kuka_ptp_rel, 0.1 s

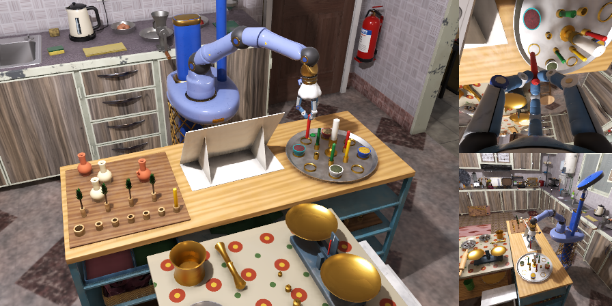R joints -27 47 7 48 -5 77 -25, 609 312 249, 11 7 -99, 55 83 12, 9, tips 0 -13 146, 11 6 146, -10 6 146. Torso joints 592. Base. Camera 1940 -498 1176, -76 26 -59, 33 95 0

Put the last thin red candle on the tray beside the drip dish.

PTP_REL {A1 -0.64, A2 0.92, A3 0.60, A4 1.16, A5 -0.18, A6 -1.98, A7 -1.18}
GRIP(0.0)
